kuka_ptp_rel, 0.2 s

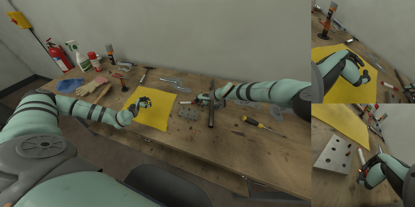R joints 100 25 -136 59 5 30 95, 592 -57 192, 0 0 -100, 45 89 0, 0, tips 15 30 90, 16 47 91, 5 37 54. L joints 44 75 -83 124 -22 -64 -139, 466 217 254, 62 -76 -20, -75 -65 11, 6, tips 14 -26 91, 15 -52 92, 6 -37 62. Torso joints 327. Base. Head 22 46. Camera 94 31 707, 61 26 -75, 37 -93 -2

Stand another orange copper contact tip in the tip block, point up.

R: PTP_REL {A1 -0.46, A2 1.92, A3 1.82, A4 2.02, A5 1.75, A6 -2.38, A7 0.40}
R: GRIP(0.2)
L: PTP_REL {A1 0.00, A2 -0.02, A3 0.00, A4 0.05, A5 0.05, A6 -0.07, A7 -0.05}
L: GRIP(5.3)
